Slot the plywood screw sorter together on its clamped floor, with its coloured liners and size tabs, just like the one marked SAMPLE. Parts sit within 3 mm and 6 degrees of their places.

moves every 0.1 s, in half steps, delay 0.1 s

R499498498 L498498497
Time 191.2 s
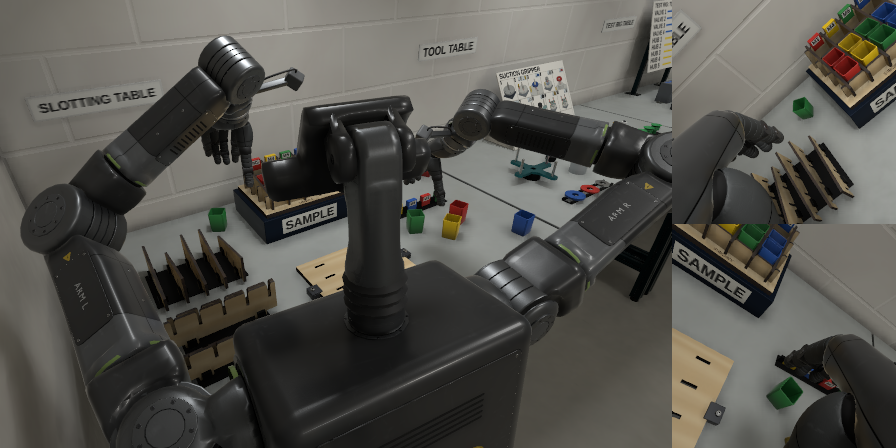C532 R547609459500600500455500589096t515488623i521606624m504606625r487607622l472604602e625570395 L454582429500600500545500411096t515512623i521394624m504394625r487393622l472396602e411576370

R499500498 L499500498
Re502492499 Le498496497
Re502480499 Le498492494
R500496496e503472498 Le496486491
Re503476501 L498498494e497488492
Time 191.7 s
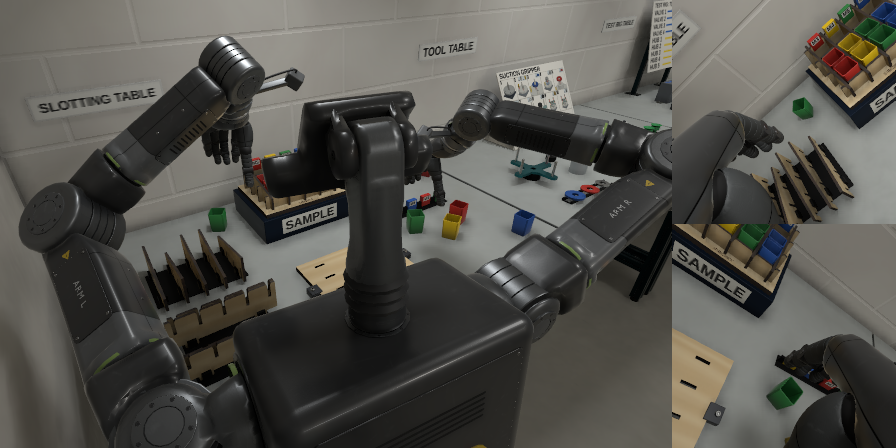C532 R547609460500600500455500589096t515488623i521606624m504606625r487607622l472604602e625566395 L454582430500600500545500411096t515512623i521394624m504394625r487393622l472396602e410575369

R500498496 Le498488494
hold
hold
hold
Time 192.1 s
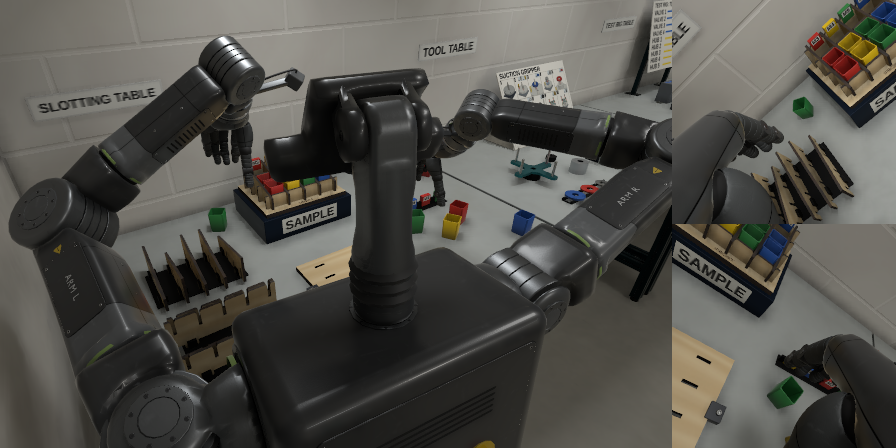C532 R547609459500600500455500589096t515488623i521606624m504606625r487607622l472604602e625564395 L454582429500600500545500411096t515512623i521394624m504394625r487393622l472396602e410574368

hold
hold
hold
R499496498 B499498501
B497491504
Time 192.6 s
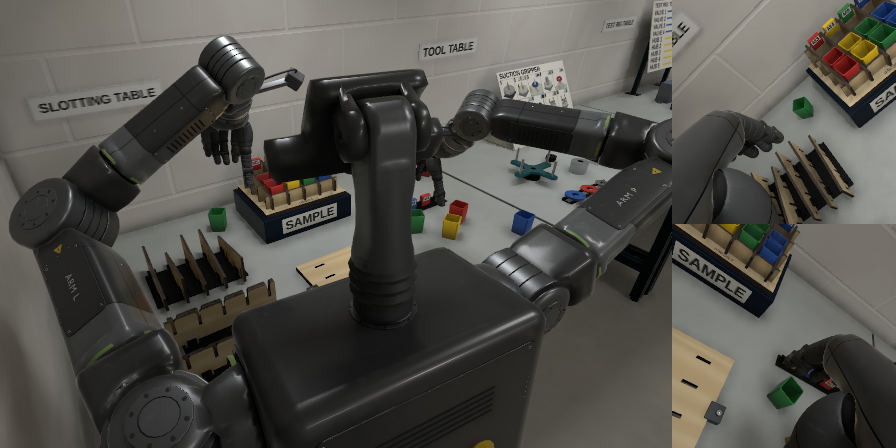C532 R547609459500600500455500589096t515488623i521606624m504606625r487607622l472604602e625564395 L454582429500600500545500411096t515512623i521394624m504394625r487393622l472396602e410573368

B493481508
B490471513
B487462517
B484455520
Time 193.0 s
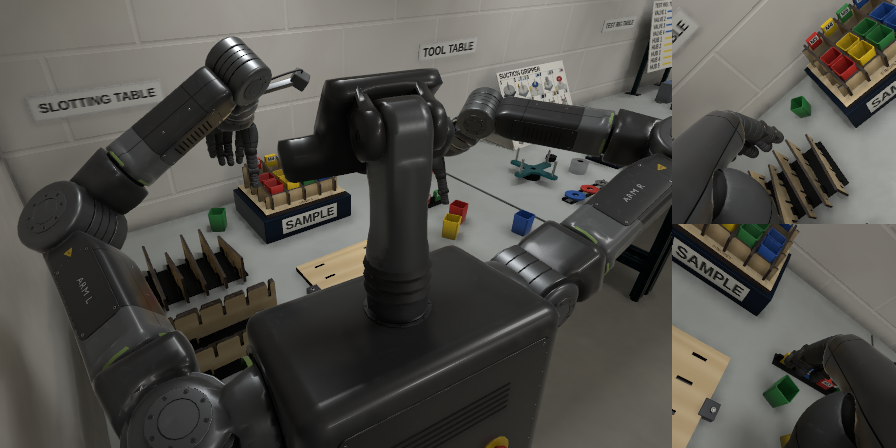C532 R552609461500600500452500588096t515488623i521606624m504606625r487607622l472604602e634564401 L460582429500600500548500412096t515512623i521394624m504394625r487393622l472396602e420573366

B482448524
B480444526
B480441527
B479438528
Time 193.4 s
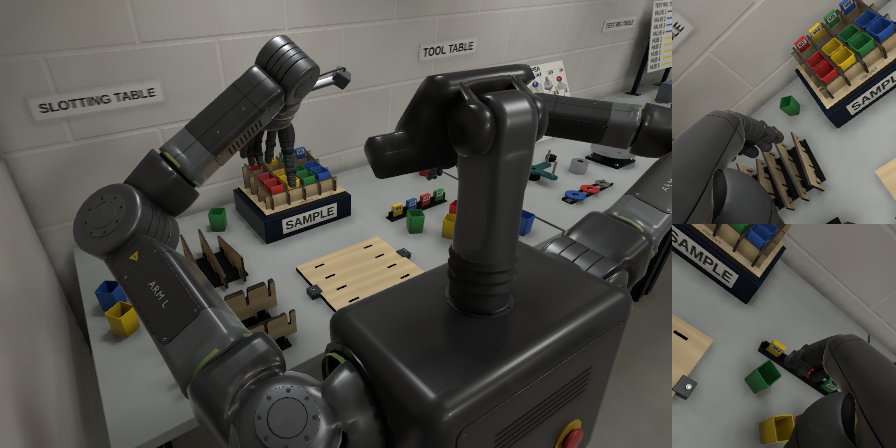C532 R566609467500600500446500584096t515488623i521606624m504606625r487607622l472604602e652564413 L476582428500600500554500416096t515512623i521394624m504394625r487393622l472396602e441573362

B479438528
B480441526
L498498497 B481445525
B483450523
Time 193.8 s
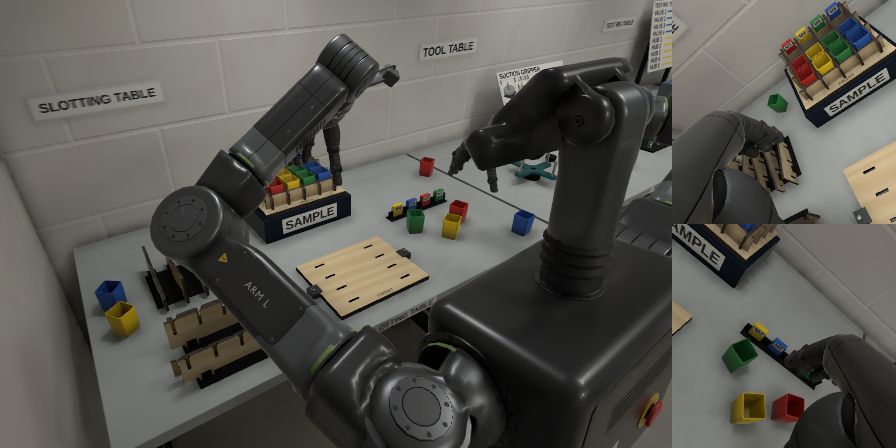C532 R583609476500600500439500579096t515488623i521606624m504606625r487607622l472604602e671564428 L497582429500600500561500421096t515512623i521394624m504394625r487393622l472396602e464573361

B485457520
B488465516
B491474512
B494485507
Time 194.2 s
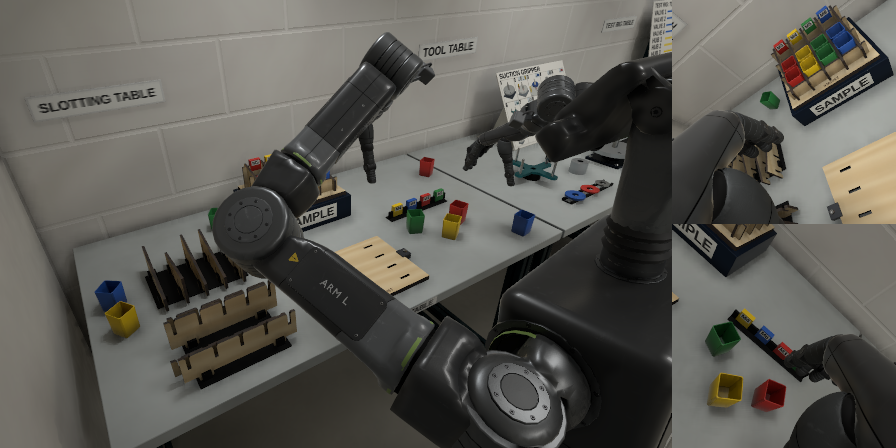C532 R592609482500600500435500576096t515488623i521606624m504606625r487607622l472604602e681563437 L508582431500600500565500424096t515512623i521394624m504394625r487393622l472396602e478574360

B497494503
hold
hold
hold
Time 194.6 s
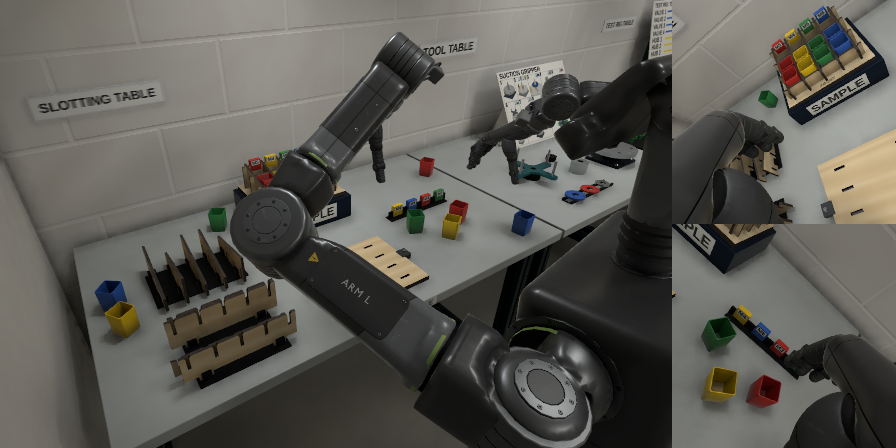C532 R591609482500600500435500576096t515488623i521606624m504606625r487607622l472604602e682563438 L508582430500600500565500424096t515512623i521394624m504394625r487393622l472396602e480574360

hold
hold
hold
hold
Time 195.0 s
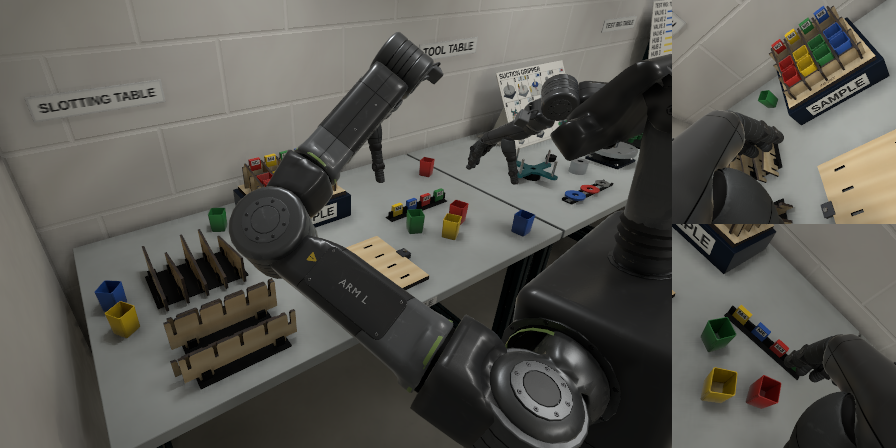C532 R592609482500600500435500576096t515488623i521606624m504606625r487607622l472604602e683564438 L509582431500600500565500424096t515512623i521394624m504394625r487393622l472396602e480573360

hold
hold
hold
hold
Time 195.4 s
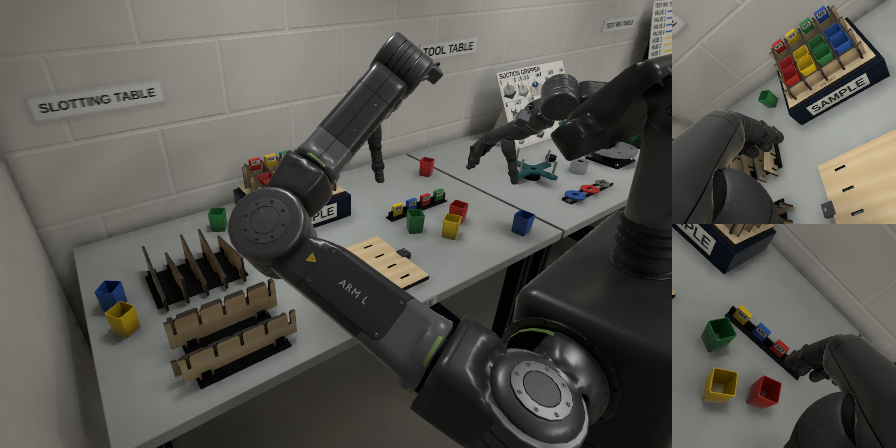C532 R592609482500600500435500576096t515488623i521606624m504606625r487607622l472604602e683564438 L509582431500600500565500424096t515512623i521394624m504394625r487393622l472396602e480573360

Li501500500r500511501l500502501
Li502500500m501500500r500542494l502524507
Li502500500m502500500r502563467l506554496
Lr503550448l507561468
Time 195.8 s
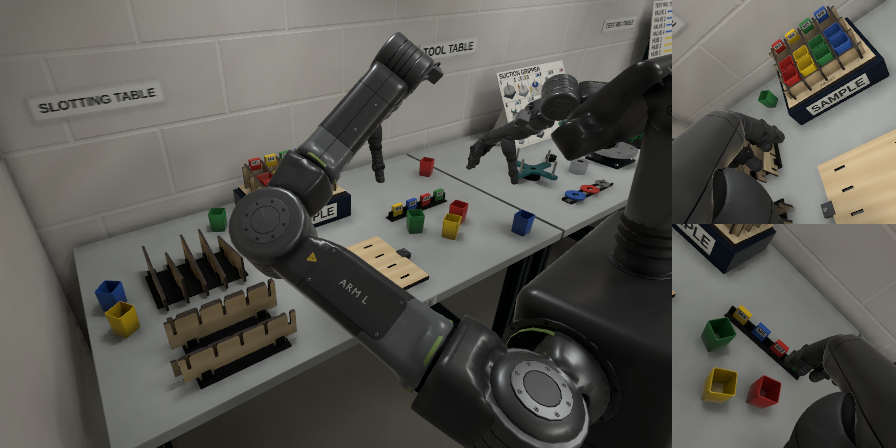C532 R592609482500600500435500576096t515488623i521606624m504606625r487607622l472604602e683564438 L509582431500600500565500424096t515512623i523395624m505394625r488438613l474424609e480573360

Ll505538455
Ll501511465
Ll500500486
Li500502501r500499495l500498494
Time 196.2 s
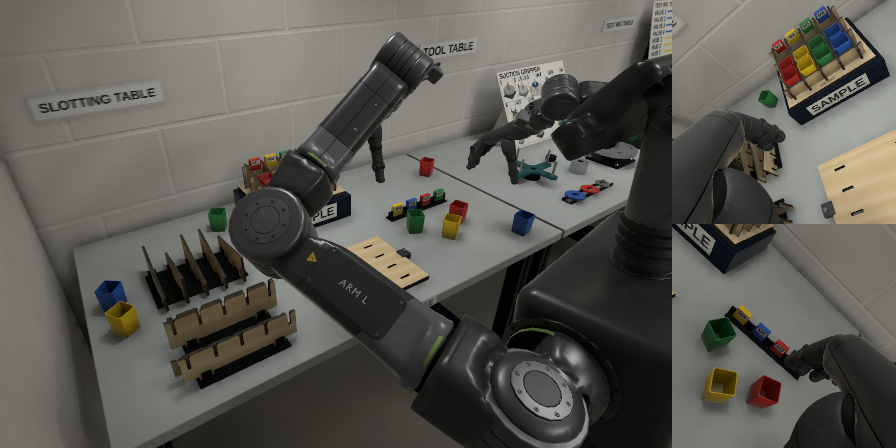C532 R592609482500600500435500576096t515488623i521606624m504606625r487607622l472604602e683564438 L509582431500600500565500424096t515512623i523394624m506394625r490461570l478462563e480573360

L490496492t500494501i500509501m500506500e493496490
R501494497 L474494486500502500500t500489501i500514501m500512500e483488473
L450508475t500488501i501512500m500512500r500500499e470486446
R498492497 L431530466500504500500t500487500i501510500m500512500e455488415
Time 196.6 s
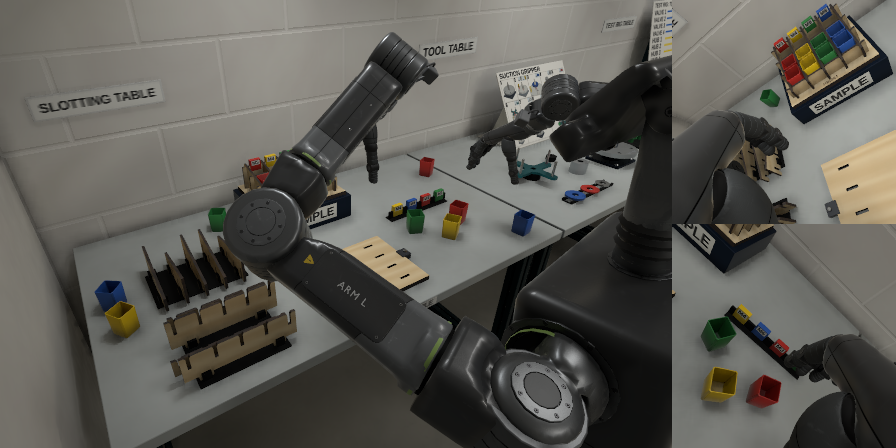C532 R592608482500600500435500576096t515488623i521606624m504606625r487607622l472604602e683564438 L504582429500600500565500424080t515502624i523408626m506405625r490460566l478461560e477571355

L419554459500506500500t500488500i500511500m500512500e449512409
L416562459502506499500t500487500i500511500m500512500e453534416
L416566462502504499500t500487500i500511500m500512500
L416568462500504500500t500489500i500512500m500512500
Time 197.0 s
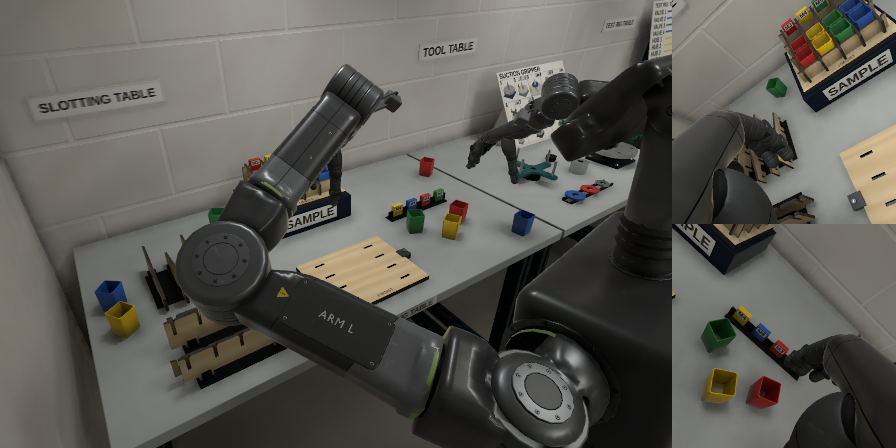C532 R592608482500600500435500576096t515488623i521606624m504606625r487607622l472604602e683564438 L487594421500600500562500421051t515487624i524421626m506419625r490460566l478461560e467577337

L417568461500506500500t500490500i500513500m500512500
L418568458t500491500i500513500m500512500
L417566461500504500500t500490500i500506500m500511500
L417566461500504500500t500490500i500505500m501505500
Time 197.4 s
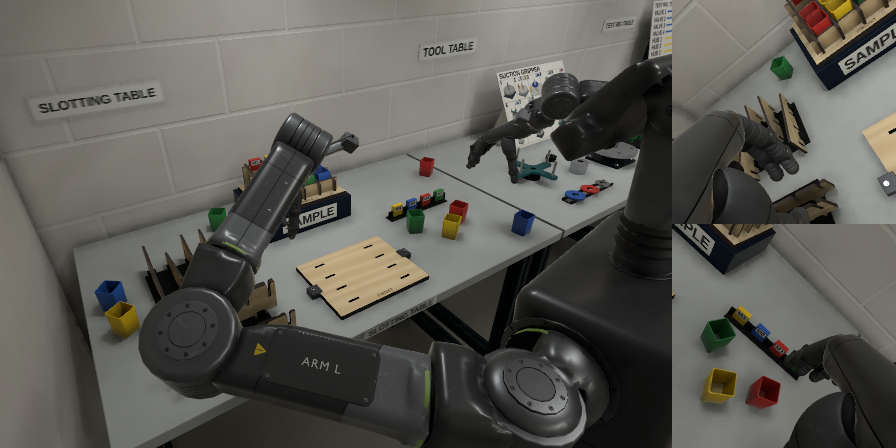C532 R592608482500600500435500576096t515488623i521606624m504606625r487607622l472604602e683564438 L468610413500600500559500419021t515473625i524436626m506436626r490460566l478461560e462588323

L417568461500506500500t500496500m501504500
L417568461t500499500m500501500
L418566462500504500500t500496499i499503499m500504499r500500499l500500499
L421564463501504502500t500498500i500500499m500501500r499500500l501500500
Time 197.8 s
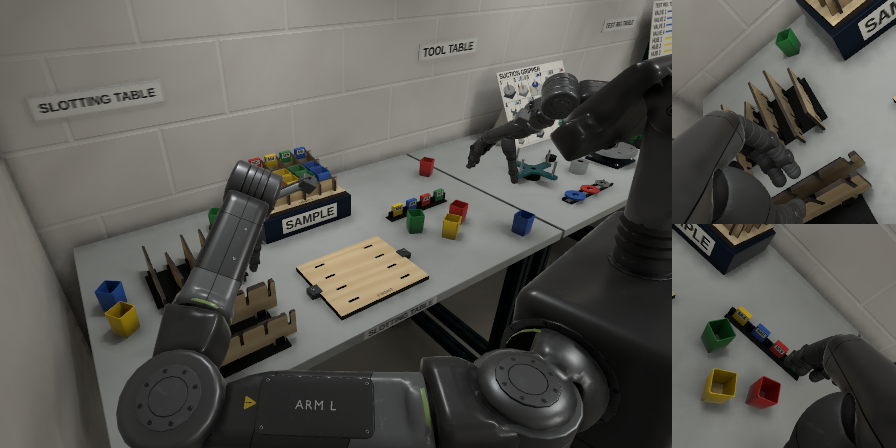C532 R592608482500600500435500576096t515488623i521606624m504606625r487607622l472604602e683564438 L452624405500600499556499417013t515468624i523440625m506439625r490460566l478461559e462596310

L433554467501504502500r499500500
L449542473500504500500i500499500r500500501
L471524485
L487508494
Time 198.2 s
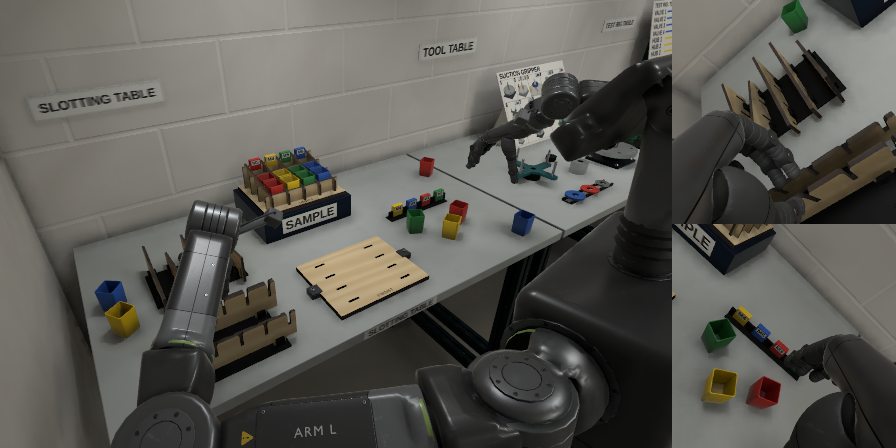C532 R592608482500600500435500576096t515488623i521606624m504606625r487607622l472604602e683564438 L443631401500600499554499416014t515468625i523439625m507439625r490460566l479461560e462600304

hold
hold
L502498499
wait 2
R501496497 L502498499
hold
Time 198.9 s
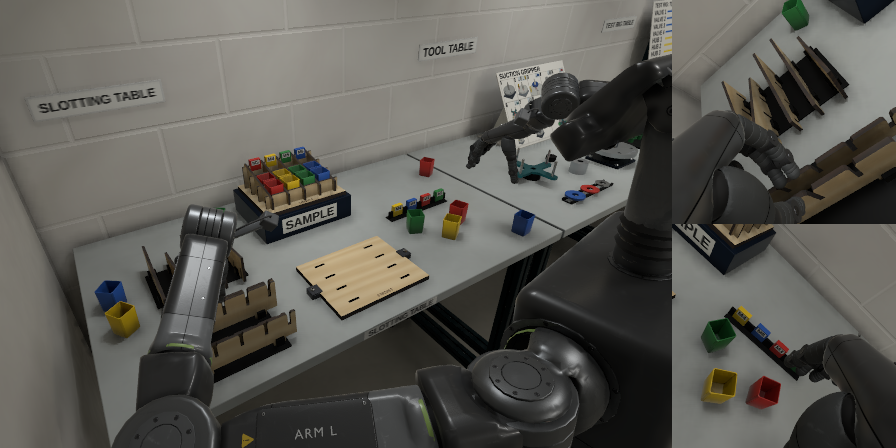C532 R592608482500600500435500576096t515488623i521606624m504606625r487607622l472604602e683564438 L442632401500600499554500416014t515468625i523439625m507439625r490460567l479461560e462600304

hold
hold
L506510501503500501500
L508522505
L505530504
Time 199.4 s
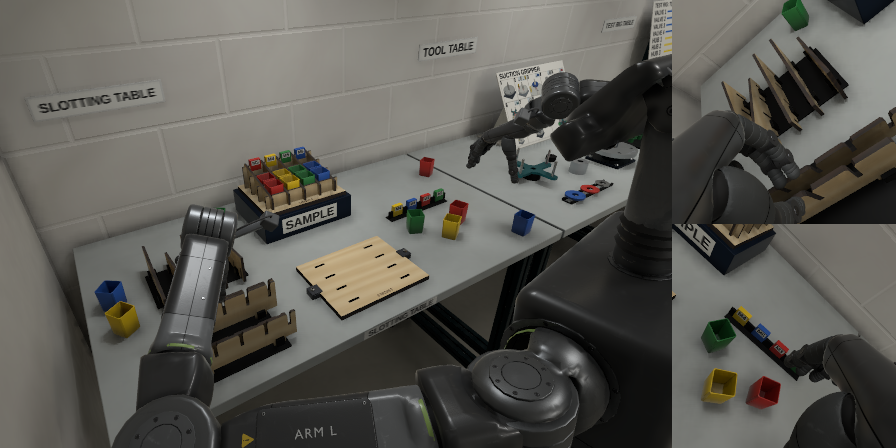C532 R592608482500600500435500576096t515488623i521606624m504606625r487607622l472604602e683564438 L443633402500600500554500416014t515468625i523439625m507439625r490460567l479461560e462601304

L501528502
L500528500
L502524499
L502516499
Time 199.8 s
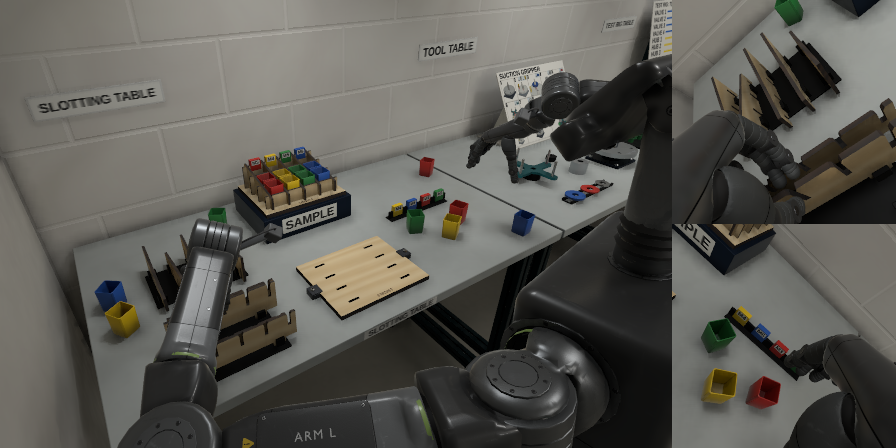C532 R592608482500600500435500576096t515488623i521606624m504606625r487607622l472604602e683564438 L443639402500600501554501416014t515468625i523439625m507439625r490460567l479461560e462603304

hold
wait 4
L499496498
hold
hold
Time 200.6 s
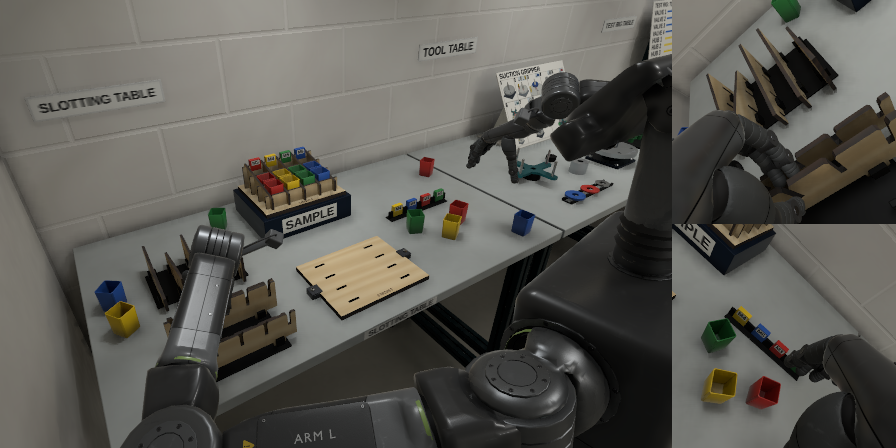C532 R592608482500600500435500576096t515488623i521606624m504606625r487607622l472604602e683564438 L443640402500600501554501416014t515468625i523439625m507439625r490460567l479461560e462603303

hold
Lt500494500i500504501m500505500
hold
Lt500494500i500505500m500506500
Lt500495500i500507500m500506500
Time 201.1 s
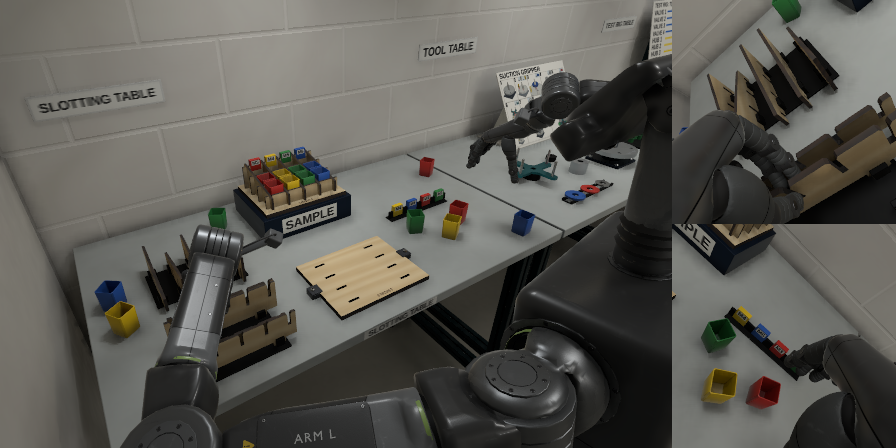C532 R592608482500600500435500576096t515488623i521606624m504606625r487607622l472604602e683564438 L443640402500600501554501416004t515463625i523443626m507444626r490460567l479461560e462603303

Lt500498500i500507500m500501500
Lt500494498i500503498m499503498r500500499
Lt501484494i498505496m499506496r500500497l500500498
Lt503476490i497508495m499510495
